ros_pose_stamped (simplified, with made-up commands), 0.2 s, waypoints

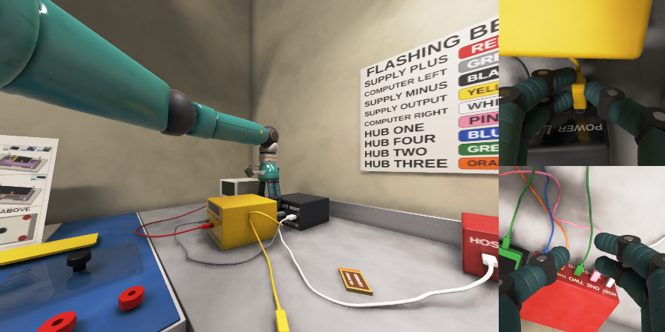R 447 -193 214, 0 0 -100, -21 98 0, 21, tips 0 -19 146, 12 19 147, -12 19 147. L 646 324 50, -3 -2 -100, 46 89 -3, 5, tips 0 10 143, 12 -12 146, -12 -13 146. Base. Head 36 0. Camera 171 53 187, 81 59 0, 59 -81 0
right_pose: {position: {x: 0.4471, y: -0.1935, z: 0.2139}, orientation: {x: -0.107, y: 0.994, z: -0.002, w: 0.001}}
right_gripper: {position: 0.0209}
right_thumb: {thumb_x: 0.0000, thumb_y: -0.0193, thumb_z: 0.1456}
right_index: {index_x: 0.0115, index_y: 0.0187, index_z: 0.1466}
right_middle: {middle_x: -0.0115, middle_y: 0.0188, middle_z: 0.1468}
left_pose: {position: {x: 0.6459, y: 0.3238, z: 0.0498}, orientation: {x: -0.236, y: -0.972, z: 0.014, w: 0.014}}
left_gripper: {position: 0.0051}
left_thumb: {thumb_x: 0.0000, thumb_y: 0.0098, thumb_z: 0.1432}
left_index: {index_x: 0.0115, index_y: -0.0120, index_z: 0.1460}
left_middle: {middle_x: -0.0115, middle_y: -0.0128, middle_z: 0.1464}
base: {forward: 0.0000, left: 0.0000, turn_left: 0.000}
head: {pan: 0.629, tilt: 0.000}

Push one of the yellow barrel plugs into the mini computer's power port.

right_pose: {position: {x: 0.4474, y: -0.1936, z: 0.2137}, orientation: {x: -0.107, y: 0.994, z: -0.001, w: 0.001}}
right_gripper: {position: 0.0215}
right_index: {index_x: 0.0115, index_y: 0.0184, index_z: 0.1470}
right_middle: {middle_x: -0.0115, middle_y: 0.0183, middle_z: 0.1469}
left_pose: {position: {x: 0.6507, y: 0.3223, z: 0.0508}, orientation: {x: -0.236, y: -0.972, z: 0.014, w: 0.012}}
left_gripper: {position: 0.0000}
left_thumb: {thumb_x: 0.0000, thumb_y: -0.0043, thumb_z: 0.1363}
left_index: {index_x: 0.0115, index_y: 0.0005, index_z: 0.1401}
left_middle: {middle_x: -0.0115, middle_y: 0.0009, middle_z: 0.1406}
base: {forward: 0.0001, left: -0.0002, turn_left: 0.000}
head: {pan: 0.627, tilt: 0.000}
